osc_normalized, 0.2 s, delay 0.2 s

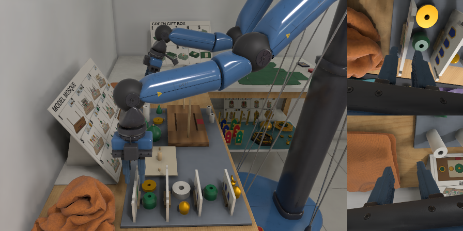R 624 -156 128, 33 6 -94, -17 98 0, 40. L 628 417 103, -1 14 -99, -100 0 1, 26. Base. Camera 556 904 574, -4 -86 -51, -100 4 2

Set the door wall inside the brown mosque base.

[0.000, 0.000, 0.000, 0.000, 0.000, 0.000, 0.16, 0.001, 0.000, -0.034, 0.004, -0.013, 0.014, 0.45, 0.000, 0.000, 0.000]
